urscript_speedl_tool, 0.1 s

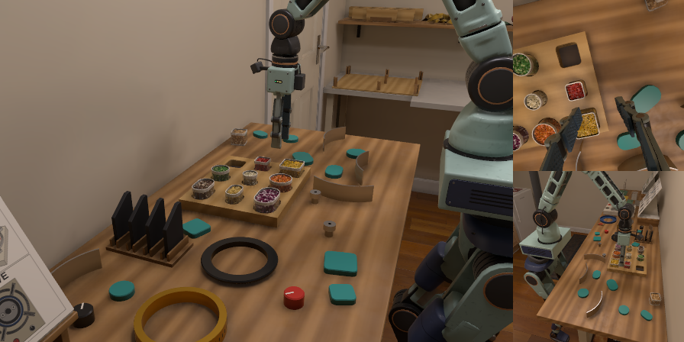R 65 388 1099, -3 100 1, 32 0 95, 63. Base. Camera 496, 0 41 91, 100 0 0

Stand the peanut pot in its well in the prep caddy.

speedl(in_tool([0.123, 0.132, 0.003, -0.01, 0.10, -0.13]), a=5)
rq_move(139)
set_base([0.000, 0.000, 0.00])
